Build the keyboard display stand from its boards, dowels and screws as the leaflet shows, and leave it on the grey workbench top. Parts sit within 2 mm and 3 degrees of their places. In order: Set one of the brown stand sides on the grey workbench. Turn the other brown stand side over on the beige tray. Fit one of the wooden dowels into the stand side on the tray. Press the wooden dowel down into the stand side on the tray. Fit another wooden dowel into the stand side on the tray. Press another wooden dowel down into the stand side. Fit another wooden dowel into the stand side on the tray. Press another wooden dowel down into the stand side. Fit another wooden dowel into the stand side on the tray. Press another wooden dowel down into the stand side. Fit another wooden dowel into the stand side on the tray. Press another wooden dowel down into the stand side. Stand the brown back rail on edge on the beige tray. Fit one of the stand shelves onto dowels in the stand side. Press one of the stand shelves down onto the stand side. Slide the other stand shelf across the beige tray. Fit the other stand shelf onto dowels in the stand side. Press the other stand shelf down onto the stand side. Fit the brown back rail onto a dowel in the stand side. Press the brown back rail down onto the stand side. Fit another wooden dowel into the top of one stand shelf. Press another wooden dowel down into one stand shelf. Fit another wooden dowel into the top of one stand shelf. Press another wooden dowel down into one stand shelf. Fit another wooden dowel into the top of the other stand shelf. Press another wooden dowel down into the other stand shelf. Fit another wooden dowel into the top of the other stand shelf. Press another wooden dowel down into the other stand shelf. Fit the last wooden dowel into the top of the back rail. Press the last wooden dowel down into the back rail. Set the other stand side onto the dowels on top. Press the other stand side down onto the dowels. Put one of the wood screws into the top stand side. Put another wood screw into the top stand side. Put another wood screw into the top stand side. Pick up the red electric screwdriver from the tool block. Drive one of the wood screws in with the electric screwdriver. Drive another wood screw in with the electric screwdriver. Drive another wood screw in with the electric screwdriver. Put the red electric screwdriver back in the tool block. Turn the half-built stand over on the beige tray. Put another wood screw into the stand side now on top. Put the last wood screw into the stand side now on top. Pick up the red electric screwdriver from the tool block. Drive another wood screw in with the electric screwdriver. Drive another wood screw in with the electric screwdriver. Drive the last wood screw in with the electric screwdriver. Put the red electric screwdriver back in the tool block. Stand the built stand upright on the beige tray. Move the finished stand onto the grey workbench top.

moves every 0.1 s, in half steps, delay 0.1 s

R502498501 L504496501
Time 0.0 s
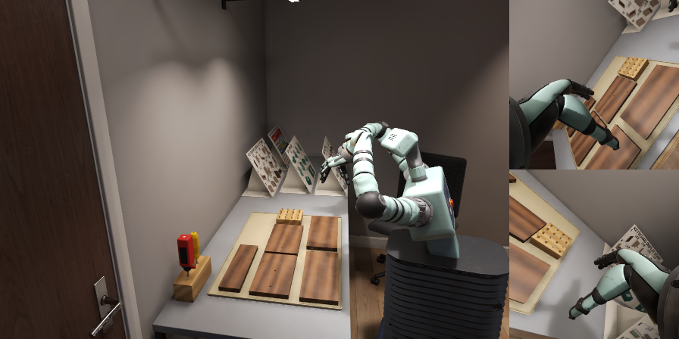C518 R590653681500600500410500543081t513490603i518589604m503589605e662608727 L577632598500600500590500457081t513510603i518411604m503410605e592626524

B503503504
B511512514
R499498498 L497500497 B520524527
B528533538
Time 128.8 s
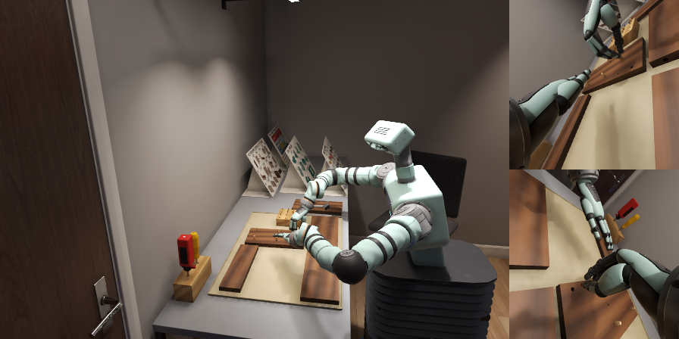C518 R539693602493600495417492445000t513533604i520545605m506545604e593658684 L526695572485596524549528417025t547413562i522379581m504371586e564649472

R504514501
hold
hold
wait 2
R504498501
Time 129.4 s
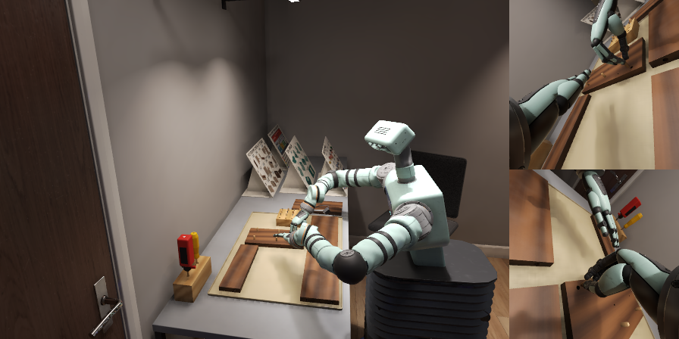C518 R539695602493600495417491445000t513533604i520545605m506545604e593659684 L526695572485596524549528417025t547413562i522379581m504371586e564649472

R506496502 L501498502
hold
hold
hold
R504502501
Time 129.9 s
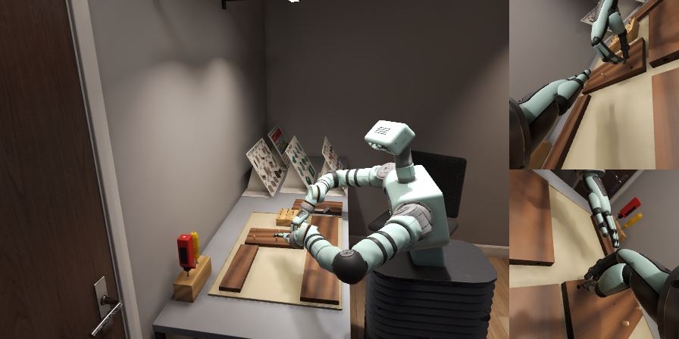C518 R540695602493600495417491445000t513533604i520545605m506545604e593659684 L526695572485596524549528417025t547413562i522379581m504371586e564649472

R506508502
hold
R504500501
hold
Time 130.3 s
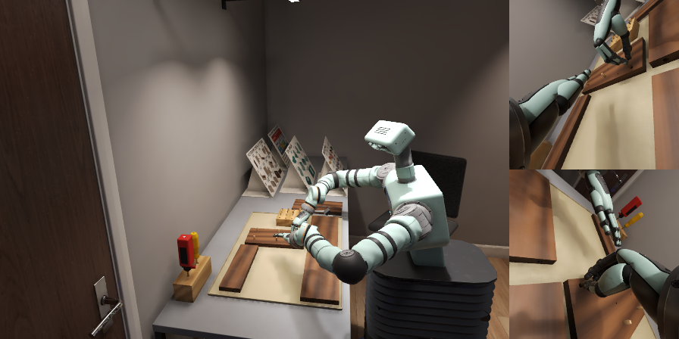C518 R540696602493600495417491445000t513533604i520545605m506545604e594660685 L526695572485596524549528417025t547413562i522379581m504371586e564649472

hold
R502496501
hold
R502500501
R502504501
R502506499
R502508499
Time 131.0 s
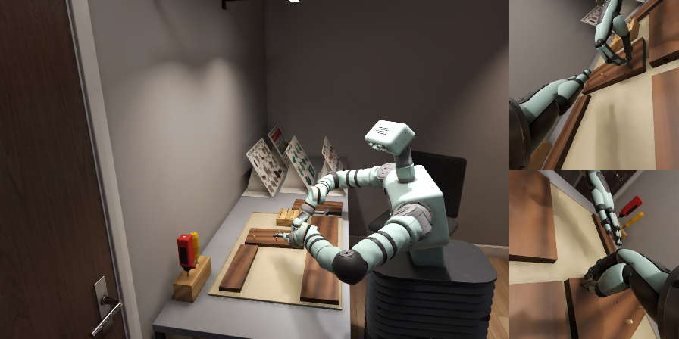C518 R540697602493600495417491445000t513533604i520545605m506545604e594661685 L526695572485596524549528417025t547413562i522379581m504371586e564649472

hold
hold
R502500501t500503499i499498499m500499500
Rt500502500i500499500
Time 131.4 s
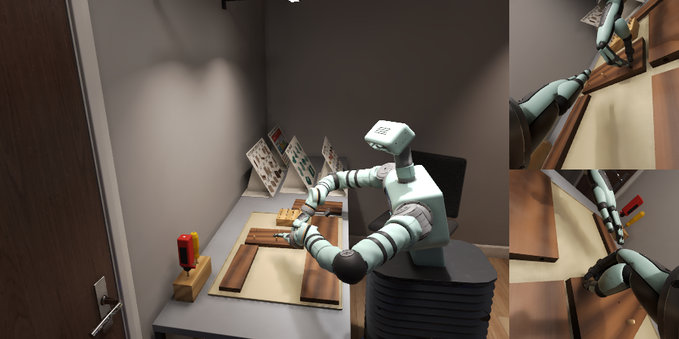C518 R540699602493600495417491445000t514533604i520545605m506544604e594662685 L526695572485596524549528417025t547413562i522379581m504371586e564649472

hold
hold
Rt500503499i499498499
hold
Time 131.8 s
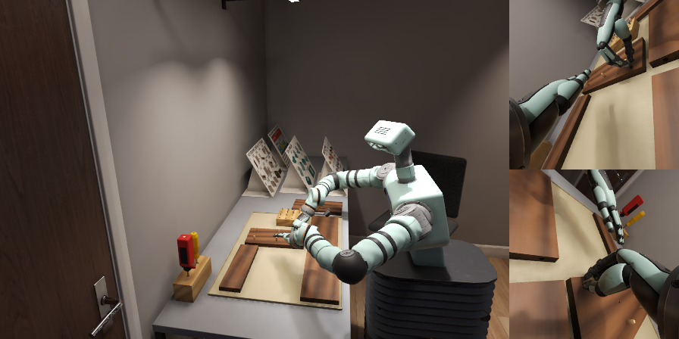C518 R540699602493600495417491445000t513532604i520545605m506544604e594662685 L526695572485596524549528417025t547413562i522379581m504371586e564649472

hold
Rt499500500i500501500m500502501
Rt499495500i500505500m500507501
Rt499493500i500508500m500510501
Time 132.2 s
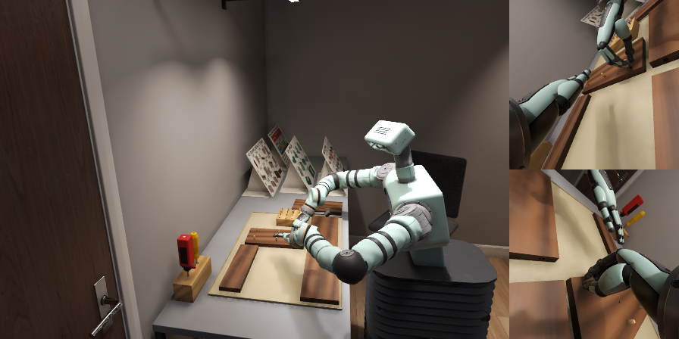C518 R540699602493600495417491445003t513531604i520547605m506546605e594662685 L526695572485596524549528417025t547413562i522379581m504371586e564649472

Rt500493500i500507500
hold
hold
hold
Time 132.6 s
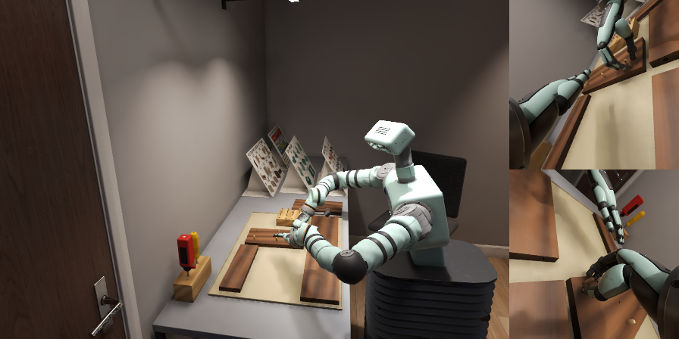C518 R540699602493600495417491445017t513525604i520554605m506554605e594662685 L526695572485596524549528417025t547413562i522379581m504371586e564649472

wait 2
R502494501
R502478501
R504462501
R502446509501504498500
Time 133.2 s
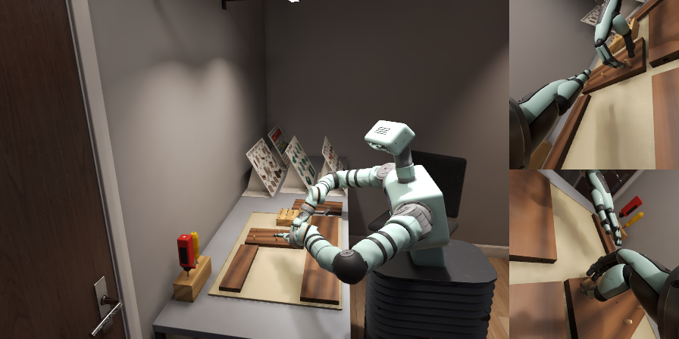C518 R540696602493600495417491445017t513524604i520554605m506554605e594661685 L526695572485596524549528417025t547413562i522379581m504371586e564649472

R500434523501510498500
R500432544501516498500
R500438566501522496500
R497456582501522496500
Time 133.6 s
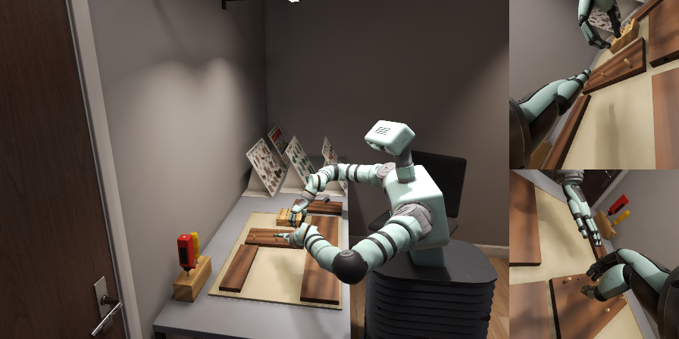C518 R540681612494600496411493456017t513524604i520554605m506554605e597648690 L526695572485596524549528417025t547413562i522379581m504371586e564649472

R496478593501522496500 L507498506
R497494597501522496500 L515506534502498501500e485520525
R497504597503520497500 L525514564504496501500
R495508596503518497500 L530516577505496504500
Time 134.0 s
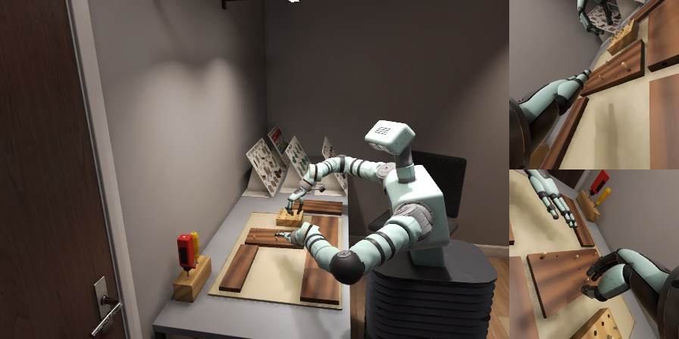C518 R539679630496600497405495469017t513524604i520554605m506554605e606644697 L528697577485596525549529418025t547413562i522379581m504371586e562651474

R495512596501518496500 L530516577505498504500
R497512595501520496500 L530516575505498504500
R497508595503520497500 L533516574505496504500
R496504593503520497500 L533516574505496504500
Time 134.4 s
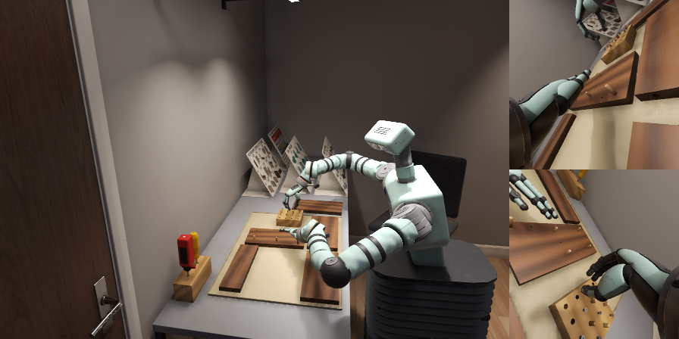C518 R537682655499600499401499485017t513524604i520554605m506554605e620640705 L535702597482594528551533421025t547413562i522379581m504371586e557668491

R498500587502518499500 L529514571505498504500
R499496554502512499500 L517508542503498503500
hold
hold
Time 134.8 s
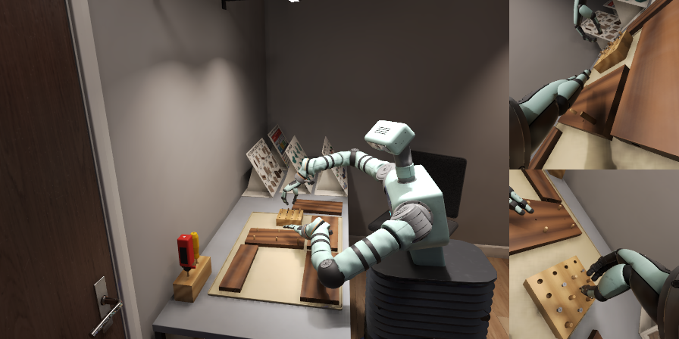C518 R537683667500600500400500494017t513524604i520554605m506554605e624639706 L539704607480593530552536422025t547413562i522379581m504371586e557674501

hold
hold
hold
hold
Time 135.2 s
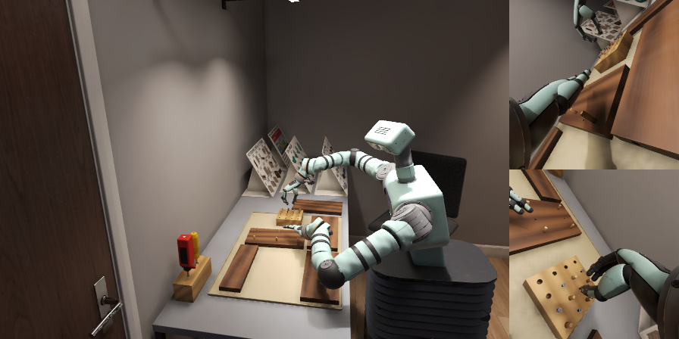C518 R536682667500600500400500494017t513524604i520554605m506554605e624639706 L539704607480593530552536422025t547413562i522379581m504371586e557675501

R501496496
L501496496
hold
hold
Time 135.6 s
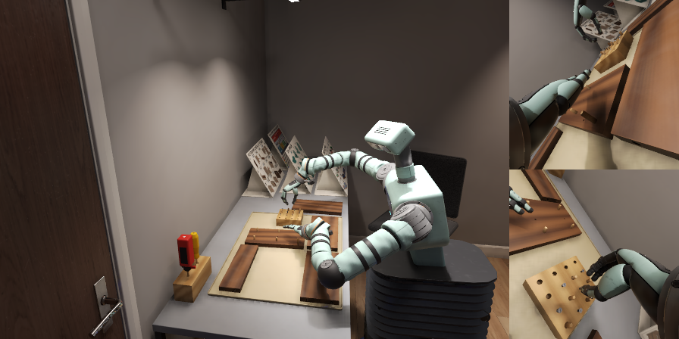C518 R536682667500600500400500494017t513524604i520554605m506554605e624639706 L539704607480593530552536422025t547413562i522379581m504371586e557674501

hold
L502518499
L503540497e509516498
L501540496e509516498
L501532498
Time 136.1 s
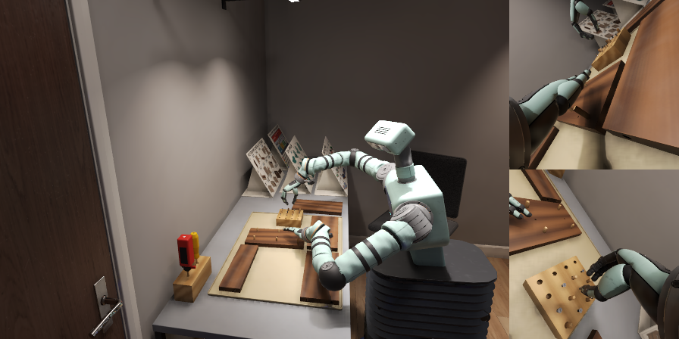C518 R536682667500600500400500494017t513524604i520554605m506554605e624639706 L539710607480593530552536422025t547413562i522379581m504371586e559677500

L502526501
L502524499
L503522497
L501522498
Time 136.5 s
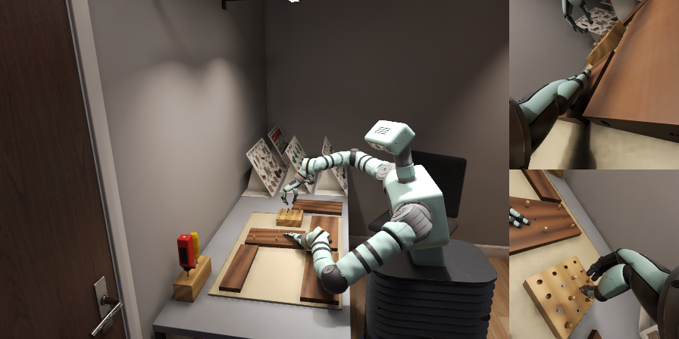C518 R537682667500600500400500494017t513524604i520554605m506554605e624639706 L538715607480593530551536422026t547413562i522378580m504370584e560680501

L501526498
L500530500i501503503m500503504
Lm500504505
L502522499499500498500
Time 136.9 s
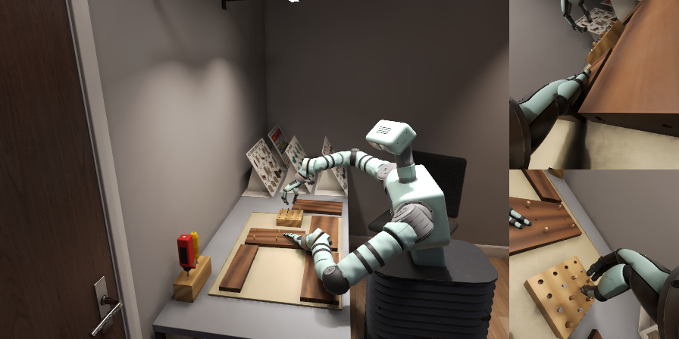C518 R537682667500600500400500494017t513524604i520554605m506554605e624639706 L538716607480593531551537422028t547412562i522377578m504368581e561681501

L504508495t499501501i500503504
L504488493m500506507
L504460495t500501501
L504436495i500504505m500507507
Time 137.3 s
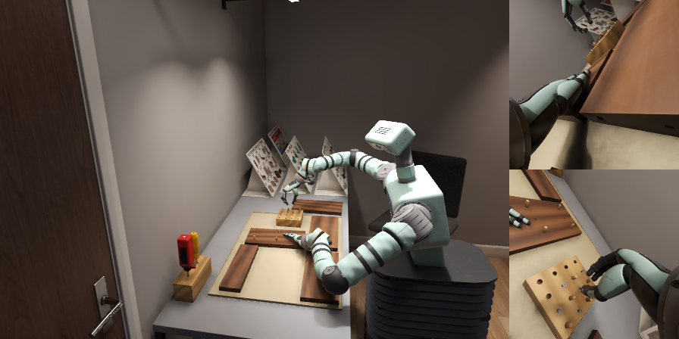C518 R536683667501600500400501494017t513524604i520554605m506554605e624639706 L538715607481593530551536422027t546413562i522378579m504369583e560680501

L504426495t500499500i500501502m500501502
L504426499t500499500i500499500m500498498e476452503
L502428501
L500430500i500498498m500499498
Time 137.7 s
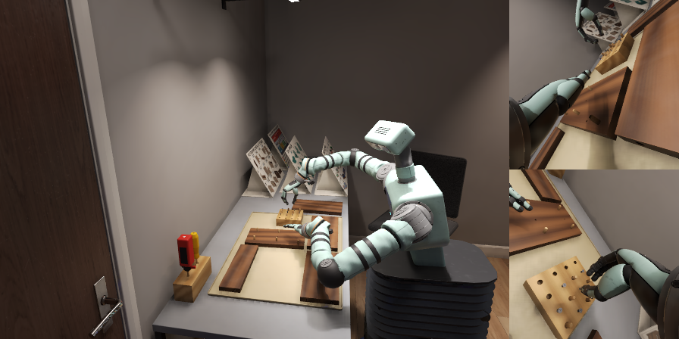C518 R537682667500600500400500494017t513524604i520554605m506554605e624639706 L539700606480593530551536422024t547413563i522380582m504372587e556672500

L501430498t501500500m500501500
L501432496t499500500m500501500
L502458499t501500500m500497496
hold
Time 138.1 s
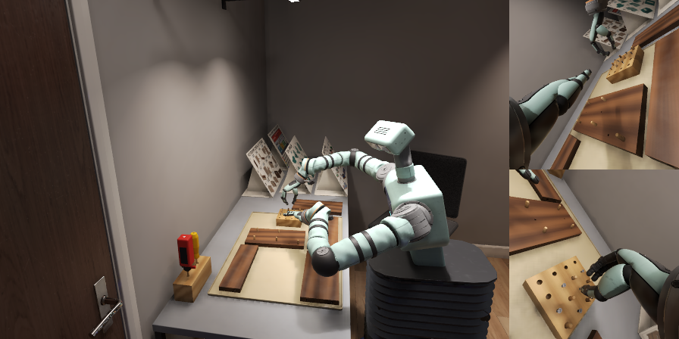C518 R536682667500600500400500494017t513524604i520554605m506554605e624639706 L539685606481593530552536422023t547413562i523378580m504376591e552662501

L501496498i500501501
hold
Lt499500500i500501501
Lt508506504i499504505m500499499
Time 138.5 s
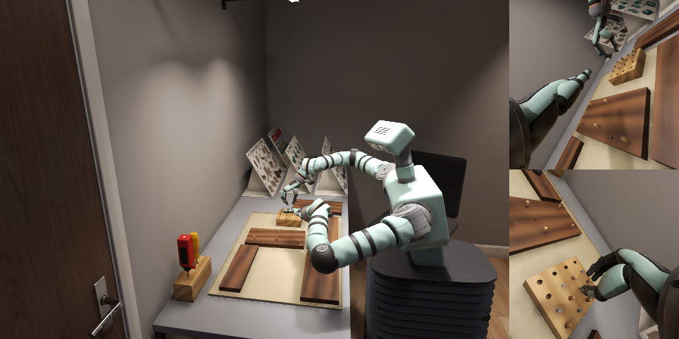C518 R536682667500600500400500494017t513524604i520554605m506554605e624639706 L539684607481593530551536422024t548413562i522379581m504374589e552661501

Lt519527517i498514513m500506505
Lt512553532i496523518m500519512
Lt483573538i496524516m500531514
Lt451575526i497519511m500529509
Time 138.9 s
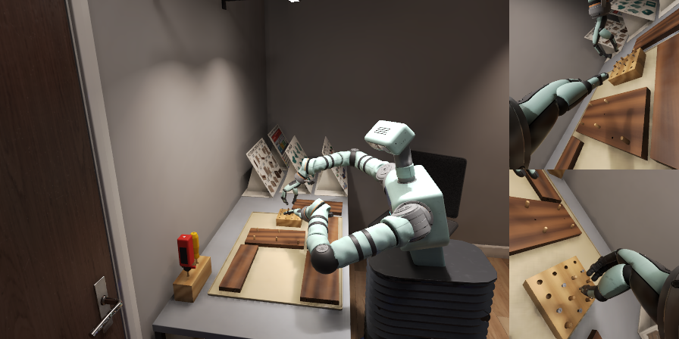C518 R536682667500600500400500494017t513524604i520554605m506554605e624639706 L539684607481593530551536422043t564446585i520396596m504386600e552661501

Lt453550512i499511506
Lt470528500m500507501
Lt489511497
Lt496505498
